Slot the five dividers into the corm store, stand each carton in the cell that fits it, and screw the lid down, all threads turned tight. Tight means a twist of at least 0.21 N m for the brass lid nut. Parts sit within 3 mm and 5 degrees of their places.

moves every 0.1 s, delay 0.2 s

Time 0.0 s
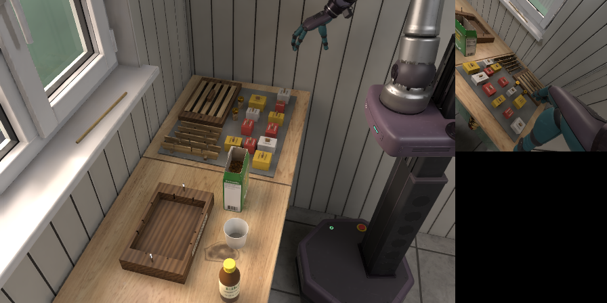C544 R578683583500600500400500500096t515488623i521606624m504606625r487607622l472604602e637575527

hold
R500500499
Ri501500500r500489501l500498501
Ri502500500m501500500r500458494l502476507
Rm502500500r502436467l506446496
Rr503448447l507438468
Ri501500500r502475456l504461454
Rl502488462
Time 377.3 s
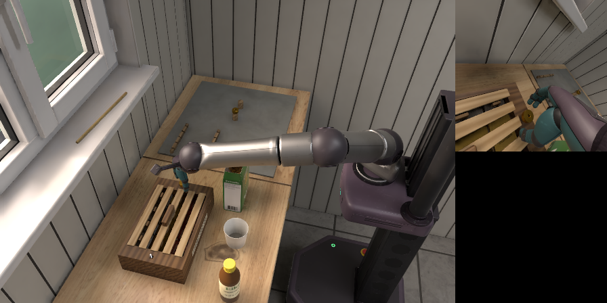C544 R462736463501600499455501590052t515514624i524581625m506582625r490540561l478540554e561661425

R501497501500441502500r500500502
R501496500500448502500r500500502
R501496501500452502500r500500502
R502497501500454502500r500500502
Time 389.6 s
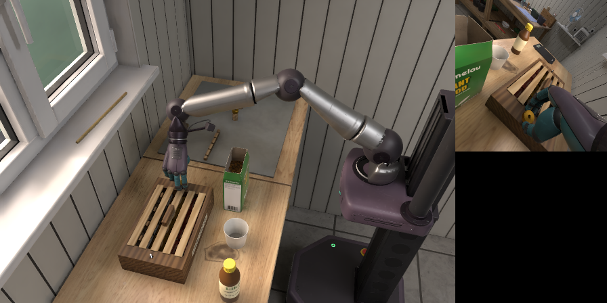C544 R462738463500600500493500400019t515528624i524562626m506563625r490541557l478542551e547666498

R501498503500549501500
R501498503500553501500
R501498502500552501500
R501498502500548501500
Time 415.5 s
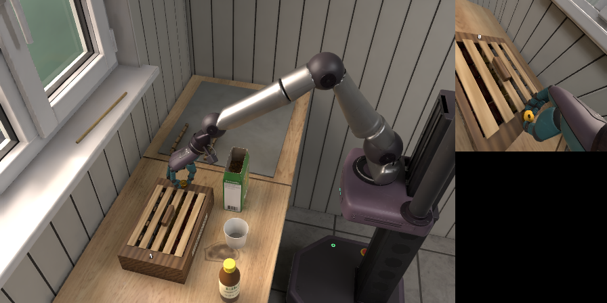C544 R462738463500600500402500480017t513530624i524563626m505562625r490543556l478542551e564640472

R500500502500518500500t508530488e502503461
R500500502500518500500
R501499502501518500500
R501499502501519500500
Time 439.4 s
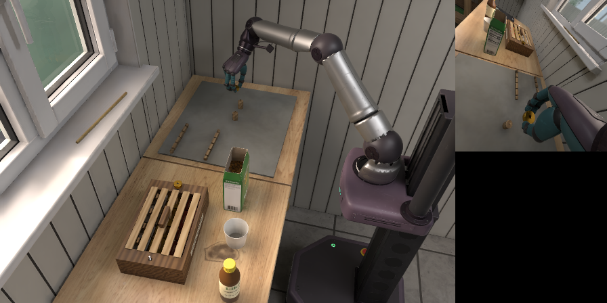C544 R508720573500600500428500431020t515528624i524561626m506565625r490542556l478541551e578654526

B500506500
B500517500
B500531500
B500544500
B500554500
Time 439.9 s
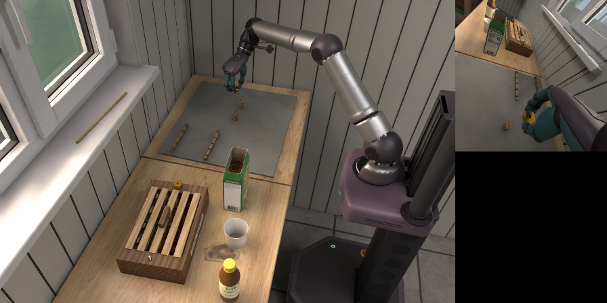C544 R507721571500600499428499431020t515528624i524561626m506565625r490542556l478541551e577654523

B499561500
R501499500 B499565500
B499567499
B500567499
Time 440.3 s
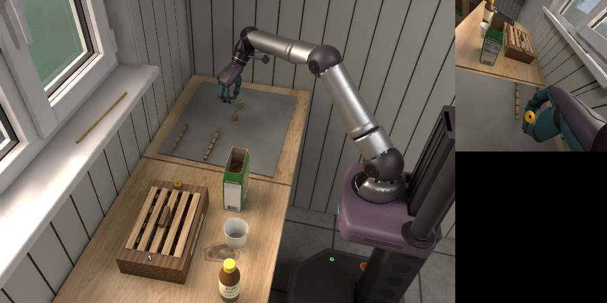C544 R501720551500600500428500431020t515528624i524561626m506565625r490542556l478541551e571653503

B500564500
B500558500
B500549500
B500539500
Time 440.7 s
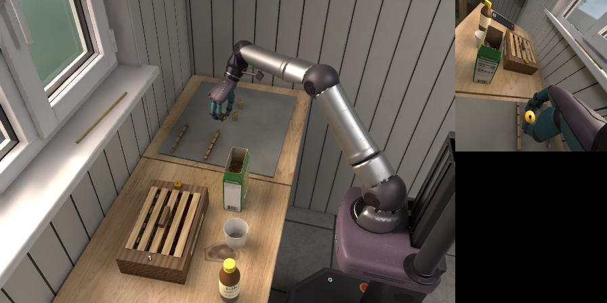C544 R494720525500600500428500431020t515528624i524561626m506565625r490542556l478541551e564654478

B500527500
B500513500
hold
hold
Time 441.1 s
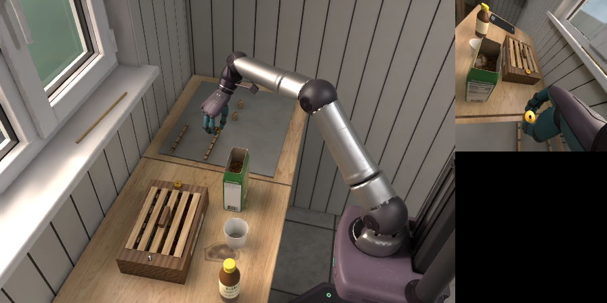C544 R489720508500600500428500431020t515528624i524561626m506565625r490542556l478541551e559654461

hold
hold
hold
hold
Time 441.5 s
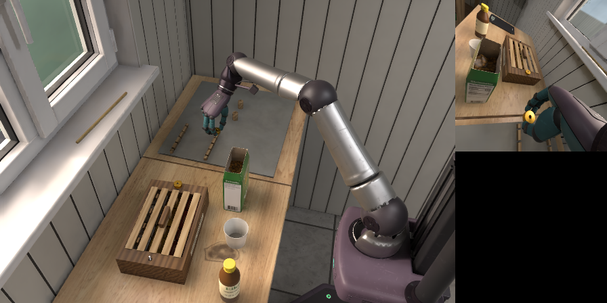C544 R489720508500600500428500431020t515528624i524561626m506565625r490542556l478541551e559654461

hold
R497499490500498500500i500494498r500501500
R492499479500495500500
R485499461500491500500
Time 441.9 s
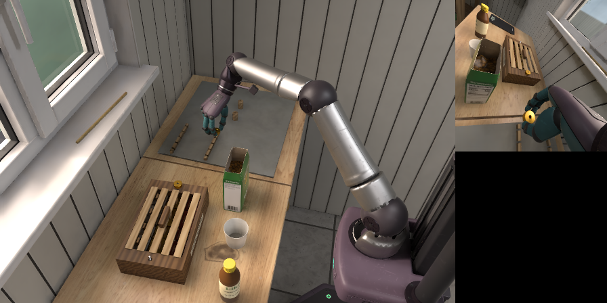C544 R489720508500600500428500431020t515528624i524561626m506565625r490542556l478541551e559654460

R479499447500487500500
R476500434500484500500
R473500425500482500500
R472501420500481500500
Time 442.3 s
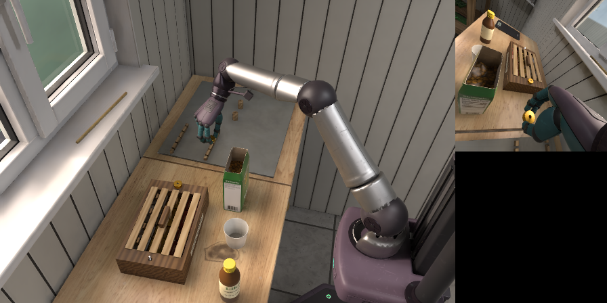C544 R484720495500600500436500424019t515528624i525561625m506565625r490543556l478541551e558651456

R472500419500480500500
R472498420500480500500e481496471
R472497421500480500500
R471497421500480500500
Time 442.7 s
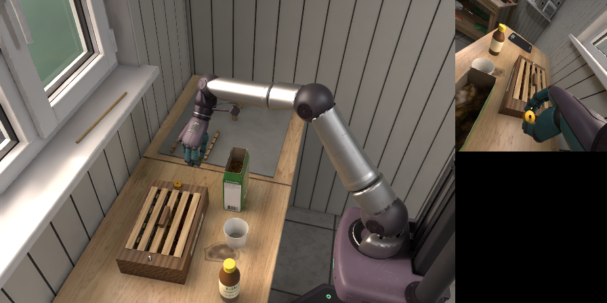C544 R474721469500600500454500411019t515528624i525561625m506565625r490543556l478541551e553647447

R471498420500480500500
R470499421500480500500
R470500421500481500500
R471501422499481500500
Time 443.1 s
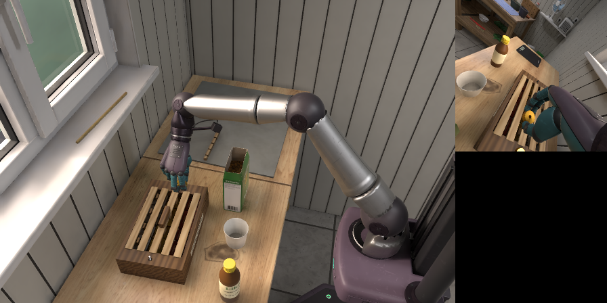C544 R463720443500600500476500403019t515528624i525561625m506565625r490543556l478541551e546648438

R472500421499481500500
R473501421499480501500
R473505422500481501500t502513497i498495499m499494498
R476516430500483501500
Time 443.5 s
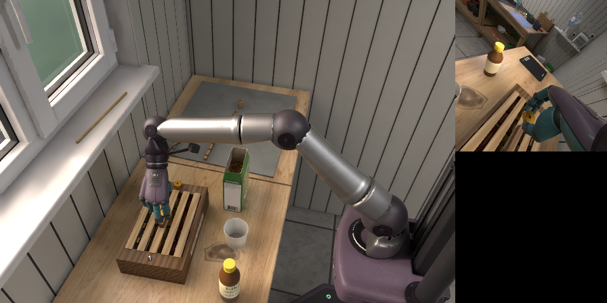C544 R453721416501600500498500400019t515528624i525561625m506565625r490543556l478541551e536654430

R479527443500486500500
R487532464500491500500
R493529482
R499518494
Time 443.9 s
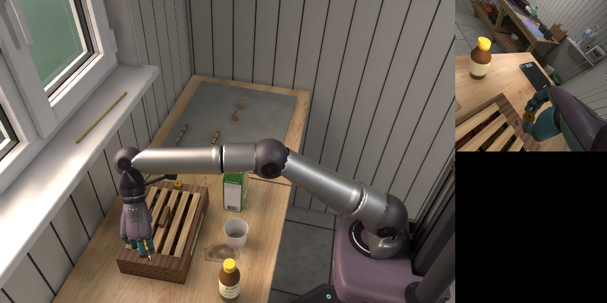C544 R444727394500600500518500402019t516529624i524562626m505565625r490543556l478541551e524667419

hold
Rt500511497i499493498
hold
hold
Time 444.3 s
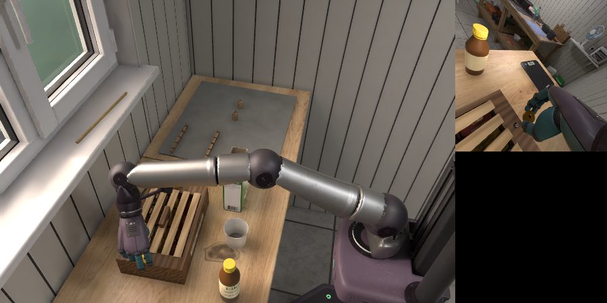C544 R443733391500600500520500402019t517529624i524562626m505565625r490543556l478541551e521673416

hold
hold
hold
R503499503t499511497
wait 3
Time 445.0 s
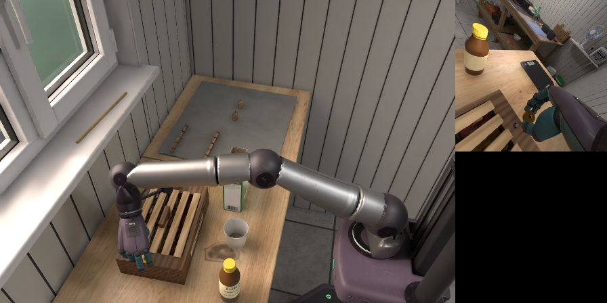C544 R443733391500600500520500402019t516529624i524561626m505565625r490543556l478541551e521673416

hold
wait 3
R503499507
R504500512
R504502515
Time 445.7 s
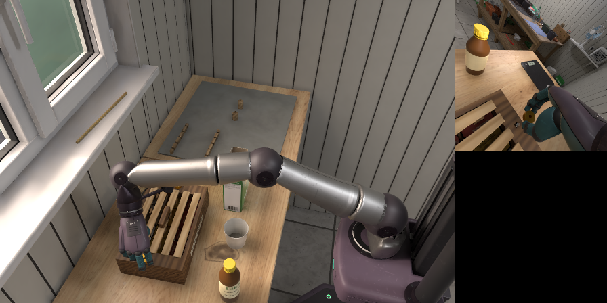C544 R443733391500600500520500402019t515529624i524561626m505565625r490543556l478541551e522673416

R504503513
R503503508
hold
hold
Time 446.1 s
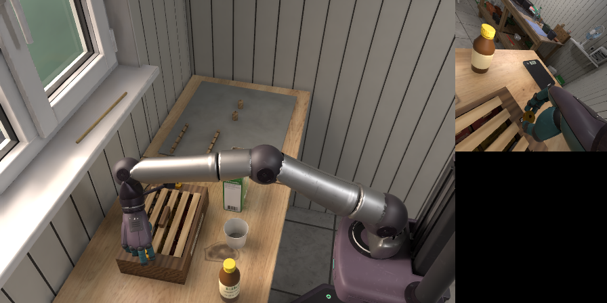C544 R444734395500600500520500402019t515529624i524561626m505565625r490543556l478541551e522672418

hold
R502500501
hold
R502501501
hold
R501500500
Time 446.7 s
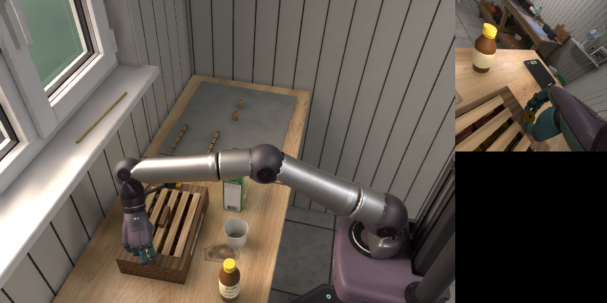C544 R444735396500600500520500402019t515529624i524561626m505565625r490543556l478541551e522672419

R501500500
R500500501
hold
R501500502
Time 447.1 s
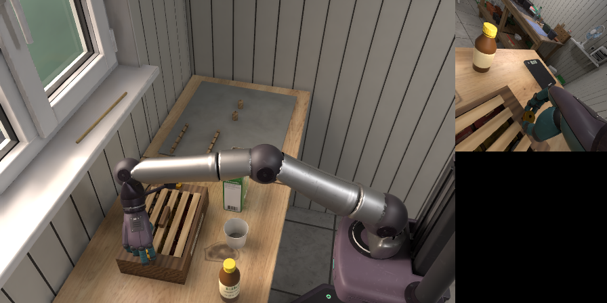C544 R444735396500600500520500402019t515529624i524561626m505565625r490543556l478541551e522672419

R502500502
R503500502
R503500502e500499497
R503500500
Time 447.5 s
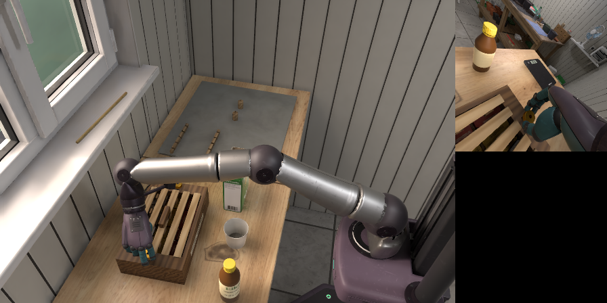C544 R444735396500600500520500402019t515529624i524561626m505565625r490543556l478541551e522673419

R502500499
R501501499
R500501501
R500502502
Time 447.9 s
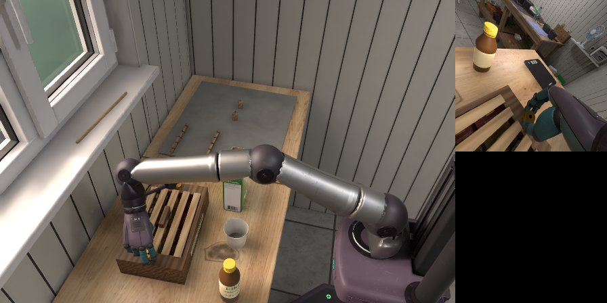C544 R444736396500600500520500402019t515529624i524561626m505565625r490543556l478541551e522672418

R501503502
R501503502
R501504502
hold
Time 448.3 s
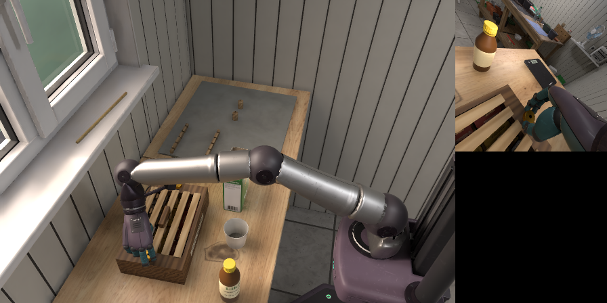C544 R444736396500600500520500402019t515529624i524561626m505565625r490543556l478541551e522673418

hold
hold
R500500501500509500500
R500500501500519500500
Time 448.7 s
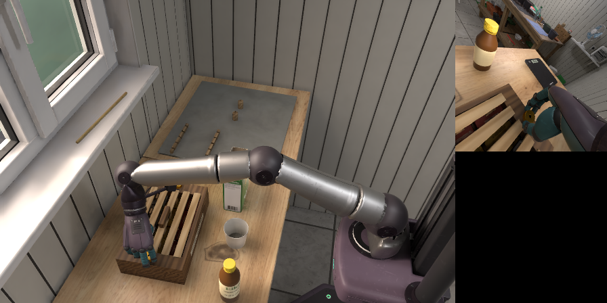C544 R444738396500600500520500402019t515529624i524562626m505565625r490543556l478541551e522673418

R501499501500529501500
R501499501500534501500
R500499501500537501500
R500499502500540500500t499511497i498492497m501494498
